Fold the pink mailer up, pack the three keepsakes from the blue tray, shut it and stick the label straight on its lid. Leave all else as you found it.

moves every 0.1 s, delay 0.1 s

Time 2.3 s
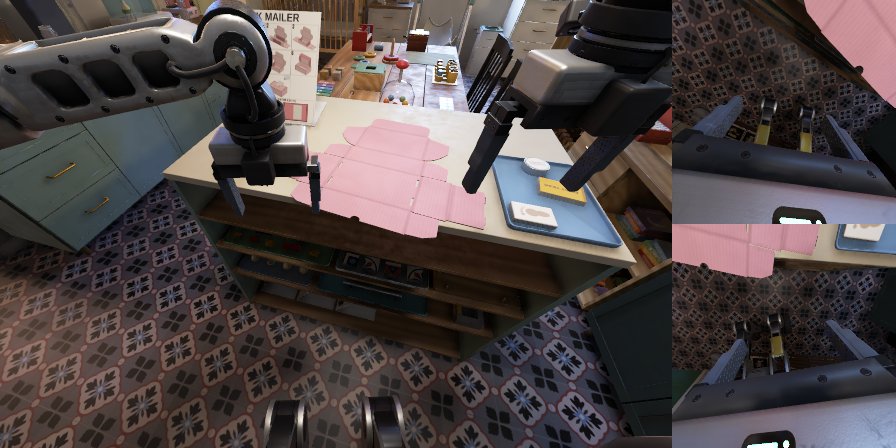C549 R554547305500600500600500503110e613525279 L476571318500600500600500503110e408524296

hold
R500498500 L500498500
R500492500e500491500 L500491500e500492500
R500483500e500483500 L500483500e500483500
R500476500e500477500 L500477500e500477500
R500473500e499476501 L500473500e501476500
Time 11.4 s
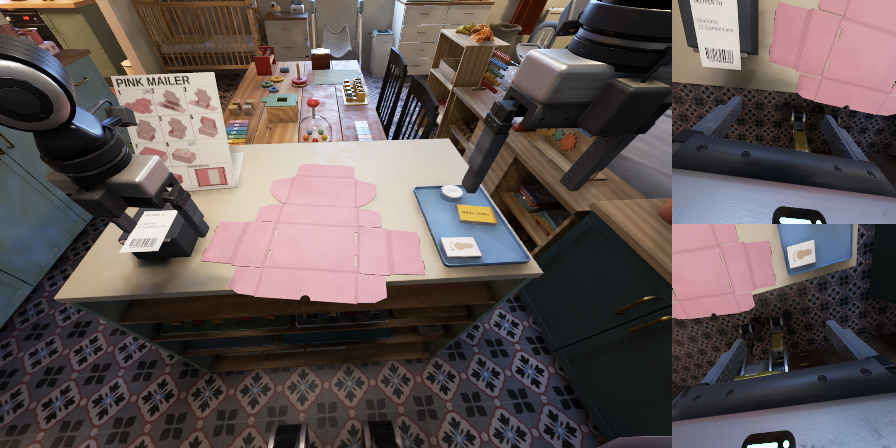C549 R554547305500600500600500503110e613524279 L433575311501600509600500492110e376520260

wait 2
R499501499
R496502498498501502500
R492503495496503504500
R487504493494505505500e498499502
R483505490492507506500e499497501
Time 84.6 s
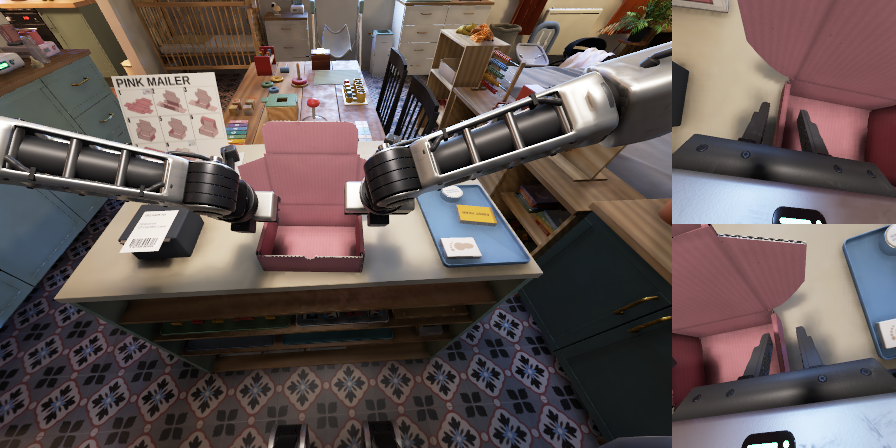C549 R520591339500583555600499501034e584514300 L460596340504583555600500491040e397518287

R562501492491476492523 L480466497498526499500e467493460
R559503503491475492500 L476472499498526500500e470498461
R556502513491475493516 L475476500499525500504e478501467
R551502520492476493500e521506477 L475478503499523499500e483506473
R548503524492476492500e514517488 L475478505499523499497e488512482
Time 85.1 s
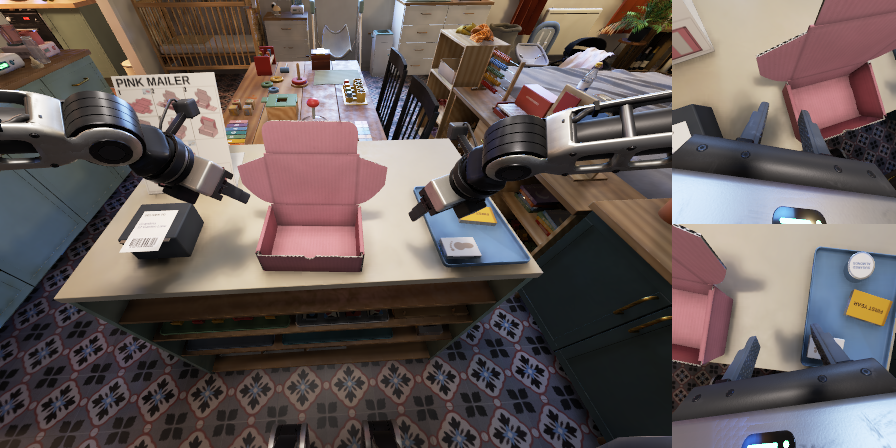C549 R551590338491591541591491541075e611511279 L450579338529584545586498448044e381514268

R546503526492475491517e507520497 L478480509499524500500e494509493
R546504526491473491500 L483482516499526500500
R544506525491472492500 L491484522499527500500
R540510523490472492500 L498489525499527499500
R535514519491472491500 L503493524499527499503
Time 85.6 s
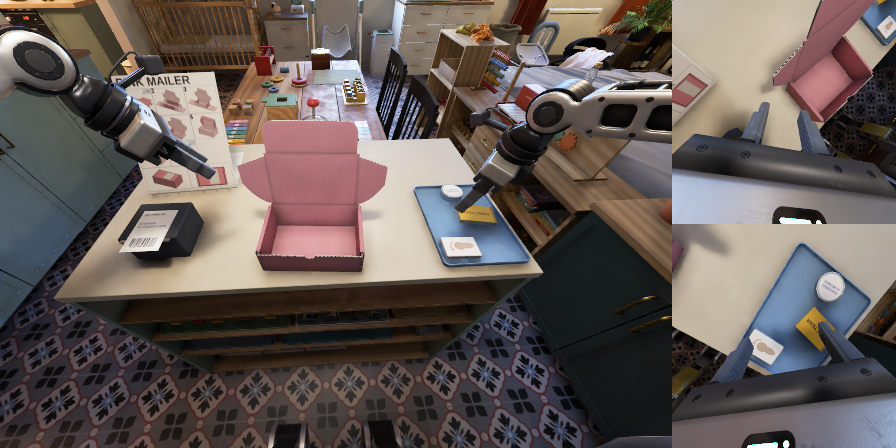C549 R576592351489597521561490579092e614518278 L440568345546585526555496416041e380517267

R529517516491472491500 L505495522499527499500
R524516512492475492500 L505496519499527500504
R518513509494480494500 L503497515499527500500e535502535
R512508506496487495500 L502498510499521499500e530501526
R506504502 L501499504500511499500
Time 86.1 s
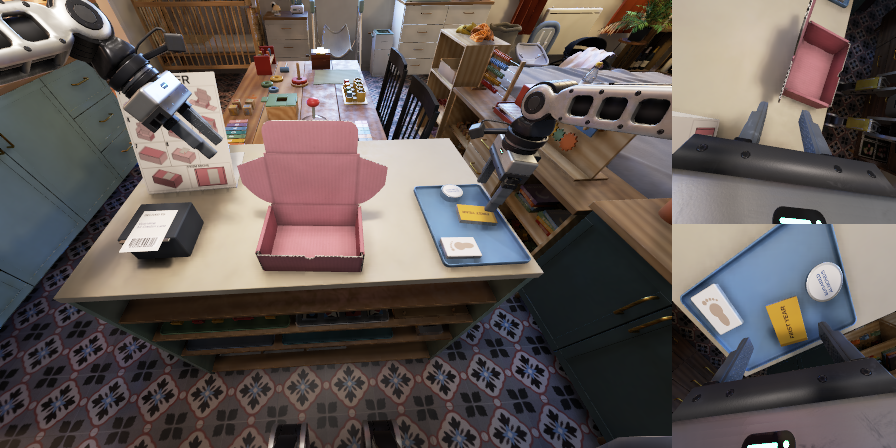C549 R590599358497600501518499598092e604524289 L442565355554584498508493401045e396519286

hold
L499500500
hold
hold
hold
R500500501
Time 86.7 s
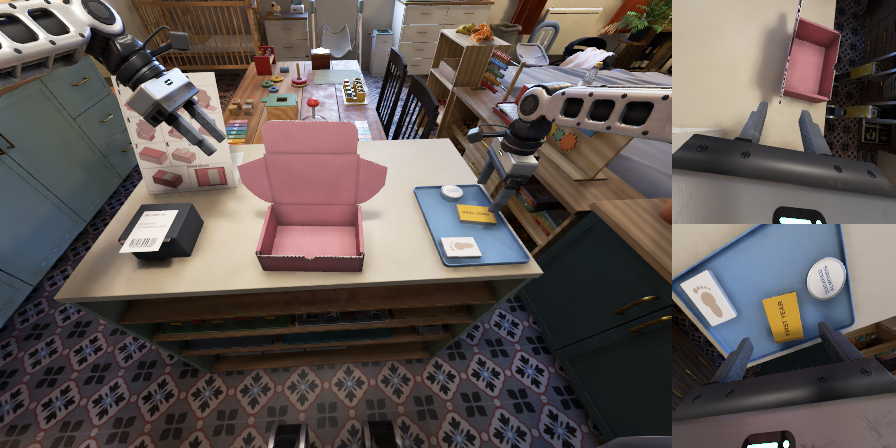C549 R592601359500600500513500599092e602525291 L442565357554584493498493400045e400519290

R501500501
hold
hold
hold
R499512500500500500496
R499524499500500500492
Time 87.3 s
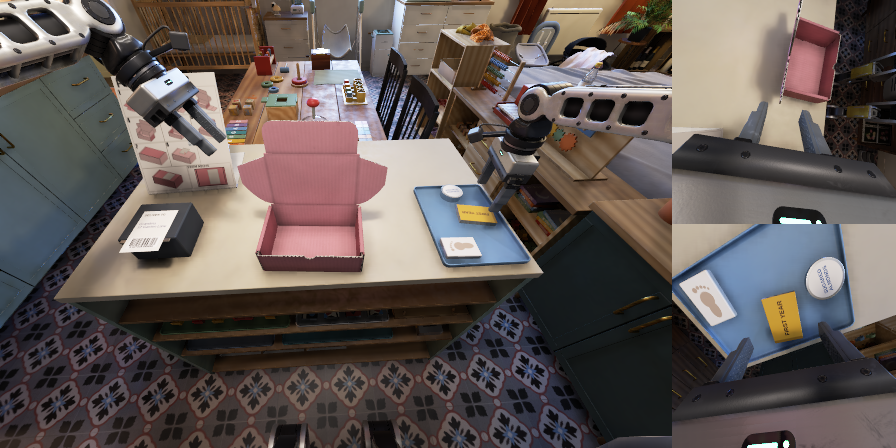C549 R592601359500600500514500599092e602525291 L442565357554584493498493400045e400519290

R499529499e495511504
R500527499
R499524499
R499521500
R500515501
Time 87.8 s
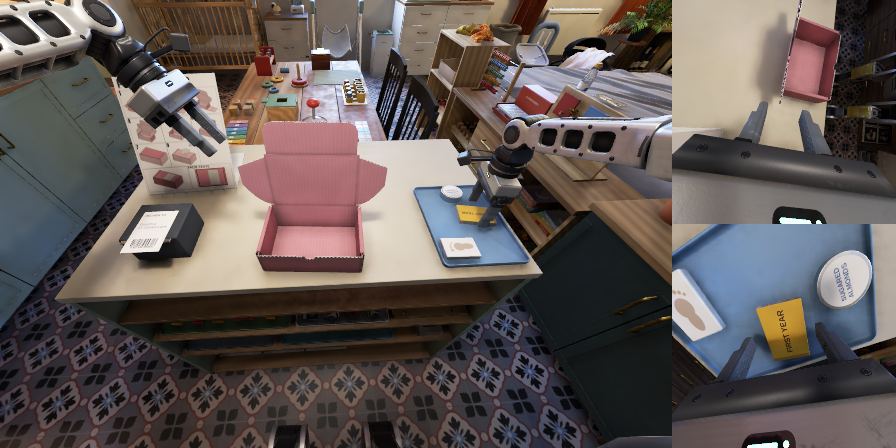C549 R591615359500600500513500599084e600531293 L442565357554584493498493400045e400519290

R500510501
R499505501
R499502500
hold
R501500500500500500464
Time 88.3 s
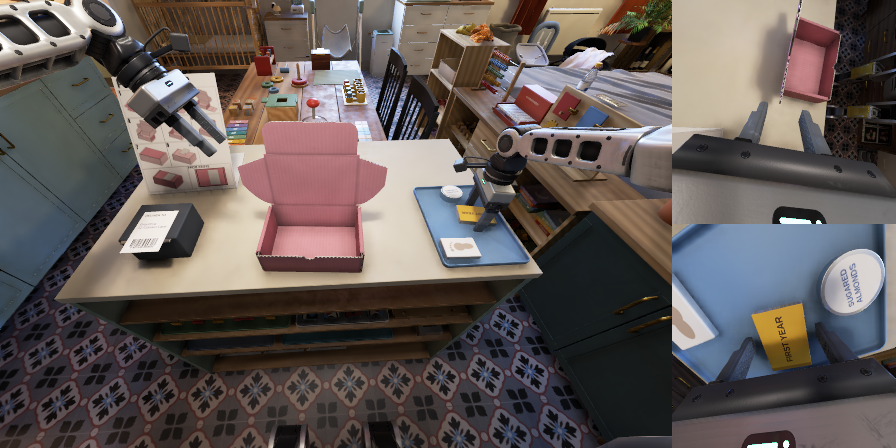C549 R591619359500600500514500599084e599535294 L442565357554584493498493400045e400519290

hold
hold
hold
R500498500
R499487500
R498474500
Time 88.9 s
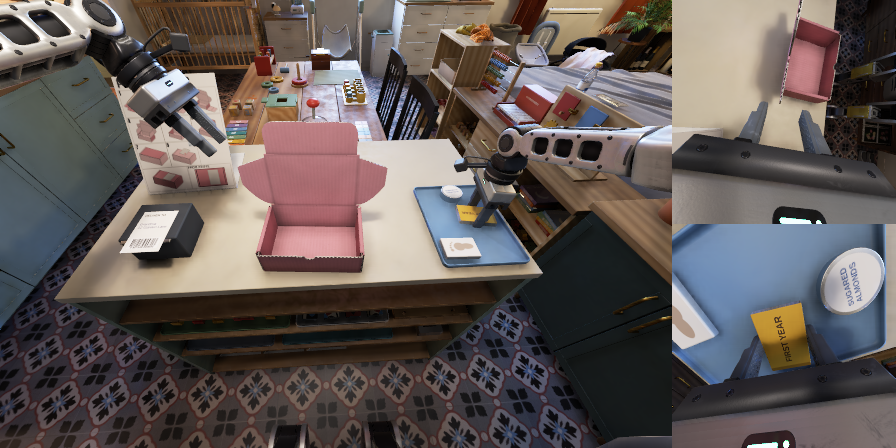C549 R591618359500600500514500599057e599534293 L442565357554584493498493400045e400519290

R494465499e507478495 Le500500499
R492466498e505478495
R493478498
hold
hold
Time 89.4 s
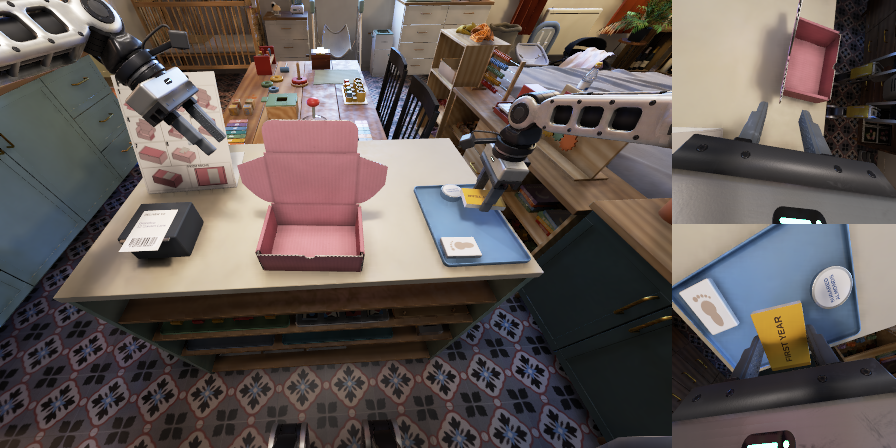C549 R589603358500600500513500599057e602525291 L442565357554584493498493400045e400519290

hold
hold
hold
R488484492500512500500
R474470484500523500500
R463468476500527500500
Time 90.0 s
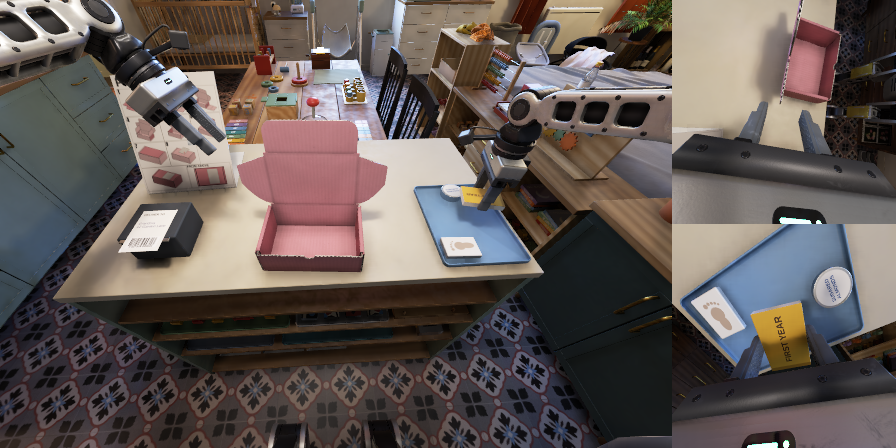C549 R585599356500600500525500597057e602523290 L442565357554584493498493400045e399519289

R457478471500527500500e505479491
R452489467500527500500e501482495
R448495465499527500500e498492500
R445498465499527501500e494498505
R442499468500527501500e485494511
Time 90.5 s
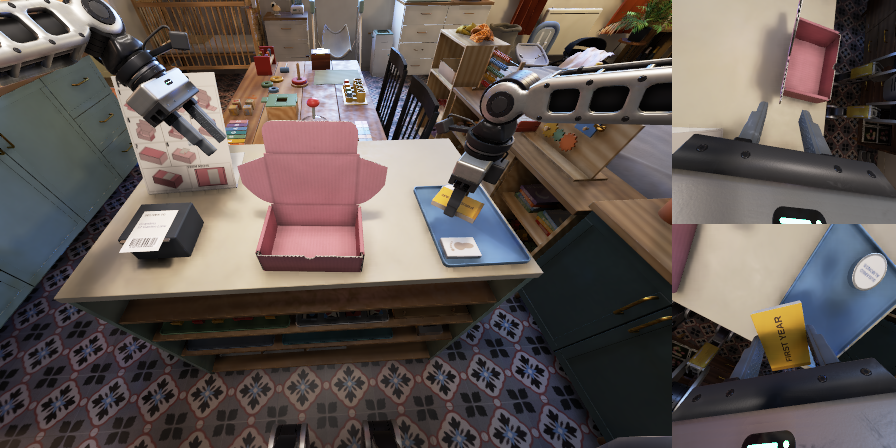C549 R561591340501600500568499573057e605514287 L442565357554584493498493400045e400519290

R438499475500528501500
R434498483499528501500
R432498493499528500500
R431498501500527500500e445493526
R432498504500527501500e442495522
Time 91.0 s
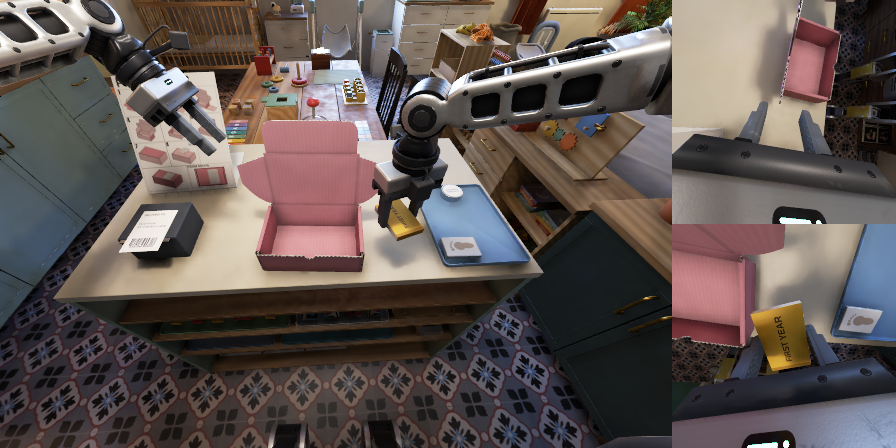C549 R527591331501600500595499531057e589511297 L442565357554584493498493400045e400519290

R433498505500526501500e442500517
R433498504500519501500e441505513
R434499503501510500500e441507508
R437502503501504500500e441512504
R443507504e446517500
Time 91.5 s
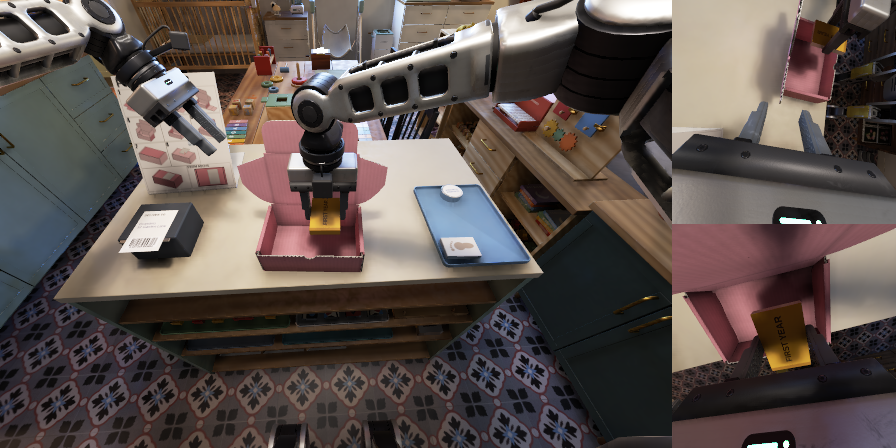C549 R491590333501600500600499499057e557512306 L442565357554584493498493400045e400519290

R457521506e456522498
R472535506
R488542505
R499541503
R503537503
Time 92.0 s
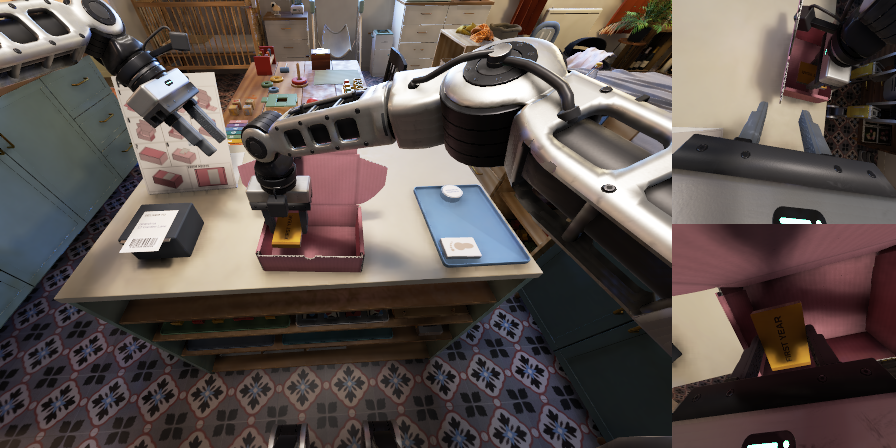C549 R474605335500600500600500498057e536524305 L442565357554584493498493400045e400519289

R502531502
R501523501
R501516501e497506498
R501508501e498502499
hold
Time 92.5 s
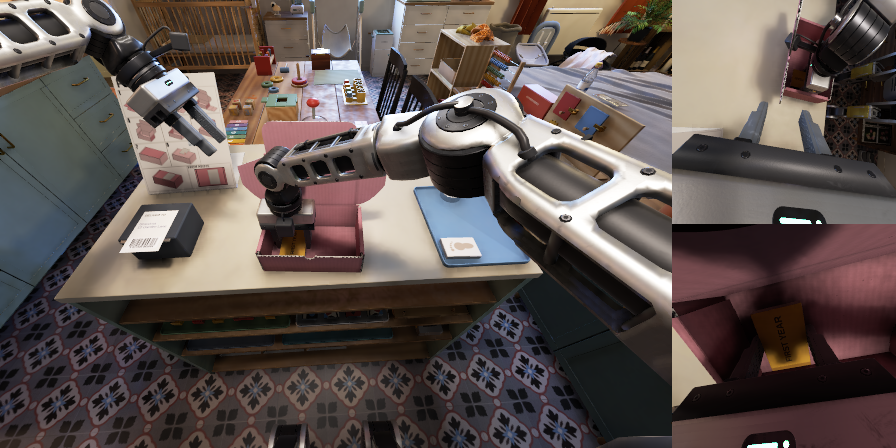C549 R475618335500600500600500499057e534534305 L442565357554584493498493400045e400519290

R500500500
hold
R500500500500500500515
R500500500500500500511
hold
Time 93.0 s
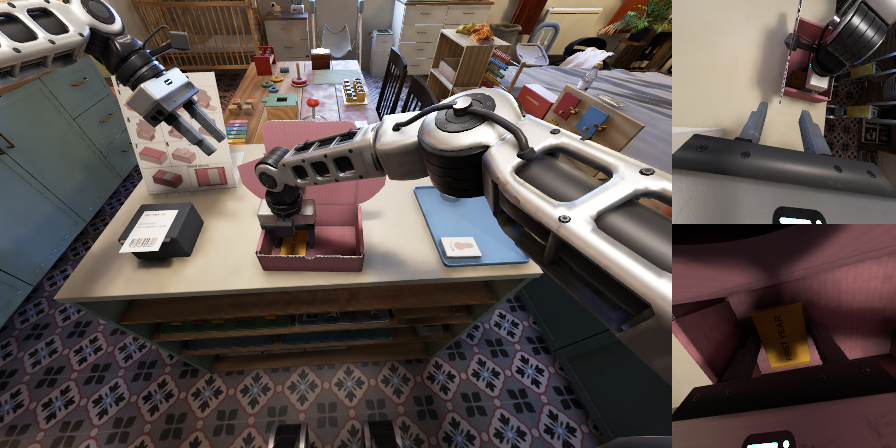C549 R475618335500600500600500499072e533534305 L442565357554584493498493400045e400519290

hold
R500499500
R500491500
R500480500
R501466499
R504456497
